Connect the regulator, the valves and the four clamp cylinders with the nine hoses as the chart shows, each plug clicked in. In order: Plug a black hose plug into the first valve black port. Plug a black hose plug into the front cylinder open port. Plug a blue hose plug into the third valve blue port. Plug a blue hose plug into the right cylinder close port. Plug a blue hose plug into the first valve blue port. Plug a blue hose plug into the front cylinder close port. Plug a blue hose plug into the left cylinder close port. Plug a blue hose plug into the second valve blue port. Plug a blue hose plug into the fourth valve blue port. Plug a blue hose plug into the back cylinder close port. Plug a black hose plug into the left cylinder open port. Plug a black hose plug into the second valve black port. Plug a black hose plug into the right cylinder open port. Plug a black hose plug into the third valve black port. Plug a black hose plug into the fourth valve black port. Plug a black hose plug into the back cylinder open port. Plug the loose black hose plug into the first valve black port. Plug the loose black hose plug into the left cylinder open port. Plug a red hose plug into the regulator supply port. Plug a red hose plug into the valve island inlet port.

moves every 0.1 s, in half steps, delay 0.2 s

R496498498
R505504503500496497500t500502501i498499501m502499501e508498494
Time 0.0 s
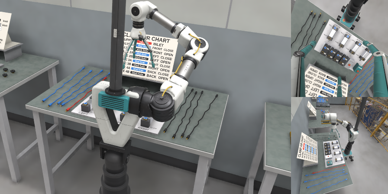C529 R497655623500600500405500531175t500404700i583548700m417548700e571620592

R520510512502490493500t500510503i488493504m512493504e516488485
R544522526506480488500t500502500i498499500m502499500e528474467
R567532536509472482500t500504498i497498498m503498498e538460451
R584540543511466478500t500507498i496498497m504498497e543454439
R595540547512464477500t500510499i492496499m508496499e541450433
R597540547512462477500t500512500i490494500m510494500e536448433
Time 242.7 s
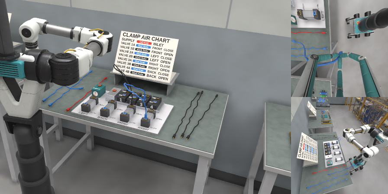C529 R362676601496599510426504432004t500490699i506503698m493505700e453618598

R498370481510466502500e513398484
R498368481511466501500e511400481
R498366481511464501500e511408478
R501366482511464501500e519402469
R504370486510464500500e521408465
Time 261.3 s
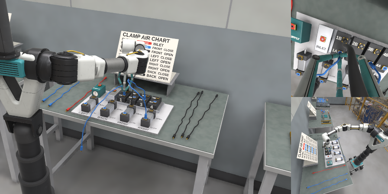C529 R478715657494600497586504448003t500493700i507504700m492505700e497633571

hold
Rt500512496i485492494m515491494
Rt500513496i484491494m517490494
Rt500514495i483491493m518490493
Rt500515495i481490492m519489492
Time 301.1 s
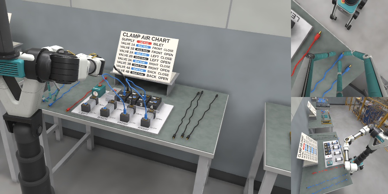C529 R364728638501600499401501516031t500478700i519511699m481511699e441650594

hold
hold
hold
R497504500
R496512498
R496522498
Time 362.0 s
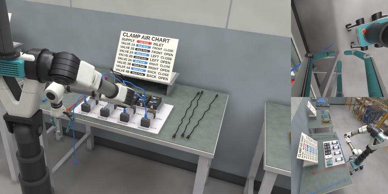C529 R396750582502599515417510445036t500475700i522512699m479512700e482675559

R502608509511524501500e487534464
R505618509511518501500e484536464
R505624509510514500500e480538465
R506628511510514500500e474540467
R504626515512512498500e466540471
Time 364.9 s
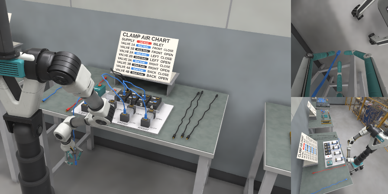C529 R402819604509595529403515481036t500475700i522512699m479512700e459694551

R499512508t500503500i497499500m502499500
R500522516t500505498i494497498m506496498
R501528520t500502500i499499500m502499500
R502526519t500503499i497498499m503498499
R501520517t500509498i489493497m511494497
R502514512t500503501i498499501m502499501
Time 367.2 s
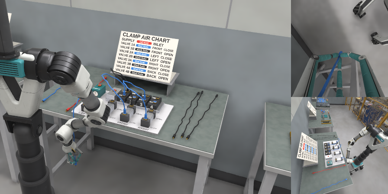C529 R403825609509595529403515481006t500490700i508505700m492505700e453696553

R497484493m510494496
R492468483e524490501
R487444472e543486499
R485424463e552482497
R488412456e559482493
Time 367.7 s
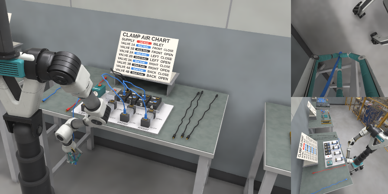C529 R402823608509595529403515481003t500491700i506504699m493505700e454695552

R486404454e559480493
R490396459499498498500e558474499
R494386467497496500500
R501378476494494499500
R506374482492492499500
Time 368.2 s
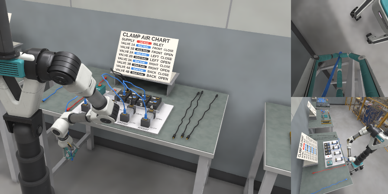C529 R400806600509595529403515480003t500491700i506504699m493505700e466691552

R507370484492490499500e555452520
R506368482492488499500e550448524
R505368481492488499500e546448525
R506372479492490499500e540450521
R508372481492490499500e538450521
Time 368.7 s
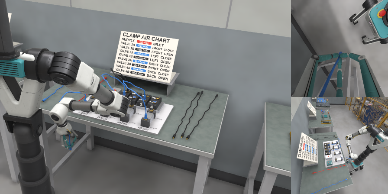C529 R401781595507596525404514474003t500491700i506504699m493505700e477683554

R510374484492490499500e536448522
R511370488492488499500
R510370490490488498500
R508366491492488499500
R507372489492490499500
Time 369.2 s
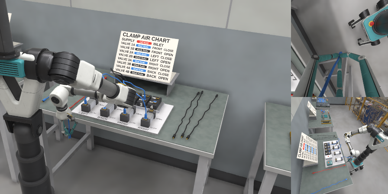C529 R403755592506598521407513466003t500491700i506504699m493505700e485672559

R504406492
R501448494496496498500
hold
hold
hold
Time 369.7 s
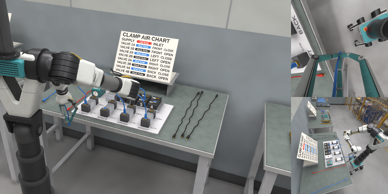C529 R404733590505598517409511459003t500491700i506504699m493505700e488664563

hold
R499454493497496500500e510474510
R504410489494492499500e514456520
R513378487493484501500e523438522
R524376488492476499500e531432516
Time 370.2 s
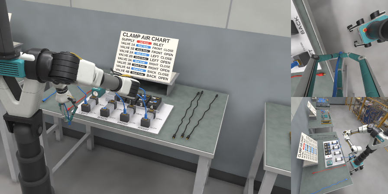C529 R404731589505599516410511459003t500491700i506504699m493505700e488664564

R539380497492466499500e547420503
R549384504490460498500e559396496
R556386509489456499500e563392485
R559386509489454499500e561400477
R558386512490454500500e556418468
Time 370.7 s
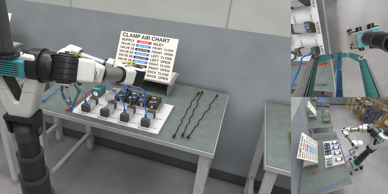C529 R411705588503599511421509440003t500491700i506504699m493505700e494649567

R561386512490454500500e549424463
R560388513490454500500e547414459
R560390513489452499500e541416462
R562398519492452499500e539422459
R564408525493452498500e534426457
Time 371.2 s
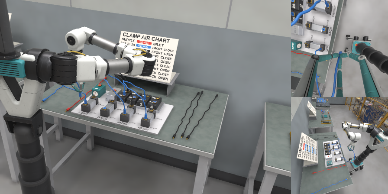C529 R423684590500600505442504419003t500491700i506504699m493505700e505630562

R569424534496454498500
R572436542497454500500
R573448546499452498500e527464457
R574452551500452500500
R573452552502452499500
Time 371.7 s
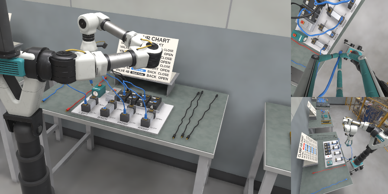C529 R438665597500600500475500403003t500491700i506504699m493505700e512616555

R571454553502452499500
R571456550502452499500e511466473
R571458550502452499500e510464477
R571460550502452499500e510468477
R570462551503452500500
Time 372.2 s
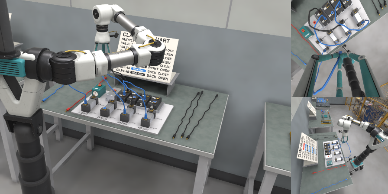C529 R454656608500600500509500400003t500491700i506504699m493505700e514610550

R570474561501452502500
R571484571501452504500
R571494579502452506500
R571502584503454510500
R570508590504454512500
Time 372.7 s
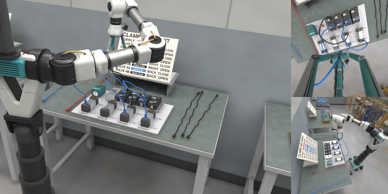C529 R469651620498600500542501409003t500491700i505504699m493505700e515606549

R570512593504454512500
R570516593504454512500
R567518590503456510500
R558534572503464507500
R543552553504474505500
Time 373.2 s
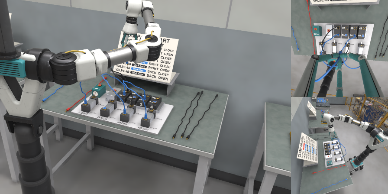C529 R484653639489599499569507428003t500491700i505504699m492505700e511607556

R526572533503484503500
R514584520
R507594512
R503600510
R506600508
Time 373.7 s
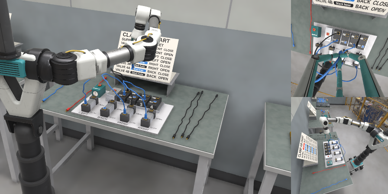C529 R491664649485599498579510439003t500491700i505504699m492505700e506611563

R507596505
R505586503
R503574500
R503564497
R503560495
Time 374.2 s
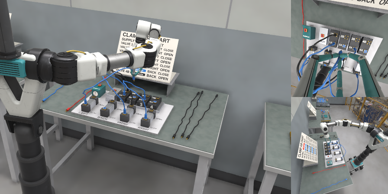C529 R493686651485599498579510439003t500491700i505504699m492505700e506620563

R503556495
R502556493
R501554494
R499556493
R499546496
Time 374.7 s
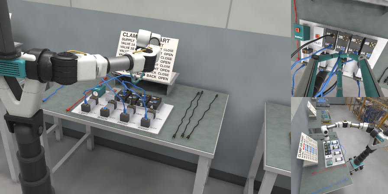C529 R494699651485599498579511439003t500491700i505504699m492505700e506625562

R499536496
R499520498
hold
hold
hold
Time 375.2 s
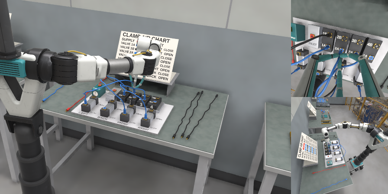C529 R495707650485599498579511439003t500491700i505504699m492505700e506629562

hold
hold
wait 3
R500498500495500504500
R503500500489500506500
R501504502486500509500
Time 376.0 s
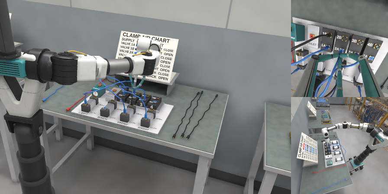C529 R495708650485599498579511439003t500491700i505504699m492505700e505630562

R500506503486500509500
R497508500489500506500
R499508498
R497506497
hold
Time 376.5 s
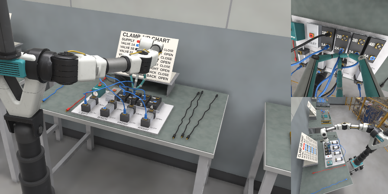C529 R495709650480598491578510438003t500491700i505504699m493505700e500630568

hold
hold
R496498498
R496500495
R496502495
R497504497
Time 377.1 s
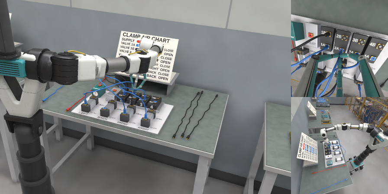C529 R495710650480597489578509438003t500491700i505504699m493505700e499631569

R497504497
R497504497
R497504497
R497502497
R497502497
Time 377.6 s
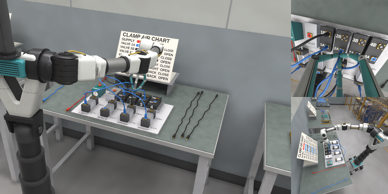C529 R495712650480597489578509438003t500491700i505504699m493505700e499632569

R496502498
hold
hold
R497500497
hold
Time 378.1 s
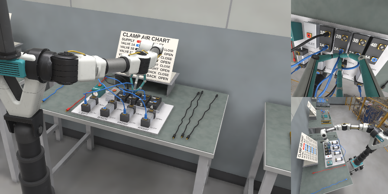C529 R495712650480597489578509438003t500491700i505504699m492505700e499632569

hold
R497498497t500506497i494496497m509495496
R496498495t500502499i499499499m504498498
R496498495504500492500t500497500i505502501m498501500
R493496495509500485500t500495500i507503501m495503500
R492496496512500480500t500495500i507503501
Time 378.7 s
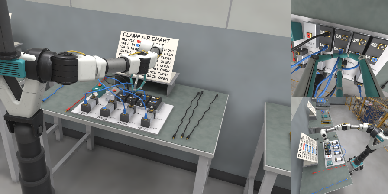C529 R495713650480597489578509438004t500491699i506504698m492504699e499632569

R492496496512500477500i503502500m496502500
R492498496512500477500
R491498495512500477500m498501500
R492498496510500484500
R495496497
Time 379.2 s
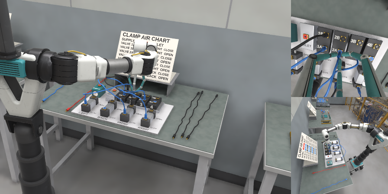C529 R495713650494600497579503439016t500485699i512507699m487508699e504630564

Rm500500501
hold
hold
Rm501499500
hold
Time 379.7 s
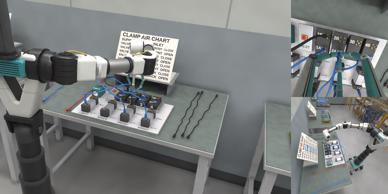C529 R495713650500600500579501439017t500485699i512507699m487508700e506630562

R495496494
R490496488m500499499
R487496484m500499499
hold
hold
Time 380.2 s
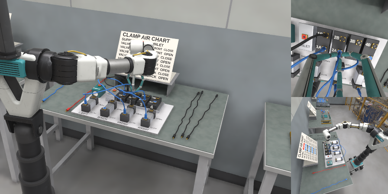C529 R494713649500600500579501439015t500485699i512507699m488507699e506629561

R495498497
Rt500502500i498499500m501499500
Rt500505500i496498500m503498500
R496496498i496498500m503498501
Rt500505500i496498500m503498501
Rt500505500i496498500m503498500
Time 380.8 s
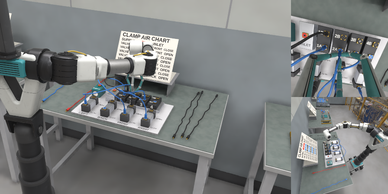C529 R494713648499600500579501439011t500488699i511506699m490506699e507630560

Rt500499500i496497500m500500499
Rt500506498i493496497m508495497
Rt500509497i491494496m511493496
hold
hold
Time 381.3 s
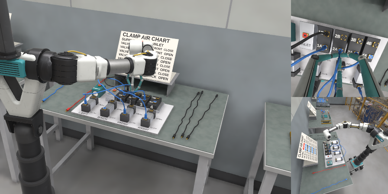C529 R493713648499600500579501439005t500490700i507504700m492505699e507629560

hold
R501498502
R505500506
R506500511
R507500512
R505502509
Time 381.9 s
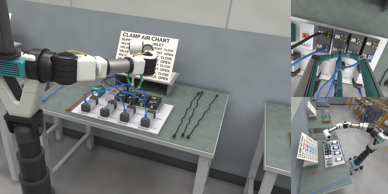C529 R494712649499600500579501439004t500492700i506504699m492504700e507629561

R504506505
R501508502
R499510498
hold
hold
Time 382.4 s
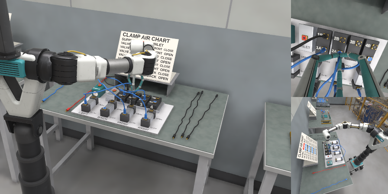C529 R495713651499600500579501439003t500492700i507503699m493504699e505630562

R499504498
hold
hold
R500506497
R502510496
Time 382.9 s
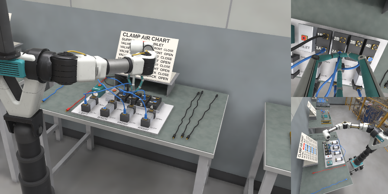C529 R495714651499600500579501439003t500492700i507503699m493504699e505630562

R500512497
R500514497
R500516497
R502518499
R502520499499500498500
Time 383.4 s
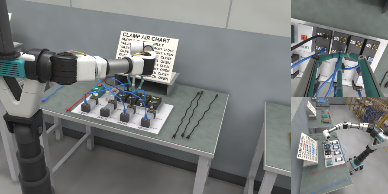C529 R495714651499600500579501439003t500492700i507503699m492505699e505630562

R500520497
hold
hold
R500510497
R500506497
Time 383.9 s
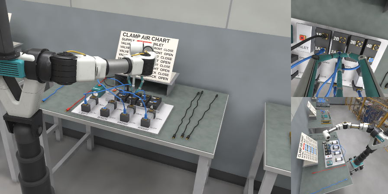C529 R495715651500600500579500439003t500492700i507504699m493505699e505631563

R500502497
R500498497
R500494497
R500490497
hold
hold
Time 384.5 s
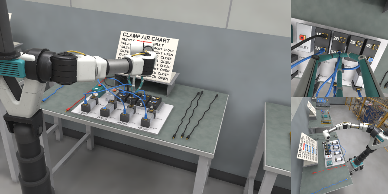C529 R495715650500600500579500439004t500492700i507503699m492504700e505631563

hold
Rt500508497i492496497
R499496498t500506498i494497498m507496497
R501494502t500498499i502502499m499501499
R504490505t500488500i511507500m489506500
R506484508t500480500i518511500m483511500
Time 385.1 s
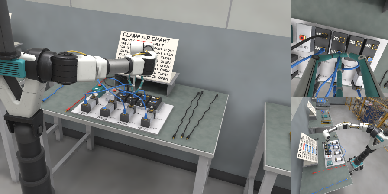C529 R495715650500600500579500439004t500491700i507503699m492504700e505630562

R509480511t500480500i518511501m479513500
R515472516t500489499m483511499
R522464524t500497500i504502500m489508499
R525454528
R525446531t500501500m499502500
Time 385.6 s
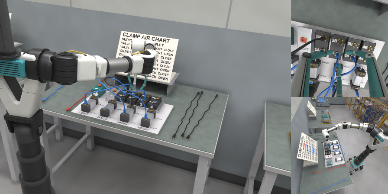C529 R497712653500600500579500439052t500468699i526516699m469517699e504629564

R515430529m507496501
R505410525t500504499i495497499m504498500
R494390518t500513497i483491495m514491497
R490378510t500501500i499500500m502499500
R487372506i505503502m502499502
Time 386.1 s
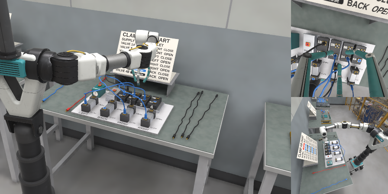C529 R502701659499600500579500439051t500470699i526515699m469518699e500624569

R483374504500502500500t500496501i505503502m500500501
R471382503500508500500
R463398502500514500500t500500501i500499500m502499500
R466430499499514498500t500499501i502501501
hold
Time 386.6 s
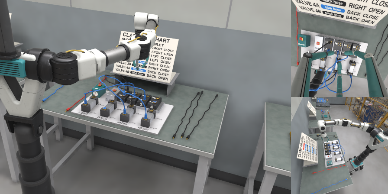C529 R500676661500600500578501438042t500473699i523513699m475515699e499613572

Ri501501500
hold
hold
R466480496500514500500t500503499i497498499m503498499
R433464497500528500500t500507498i491495498m508495498
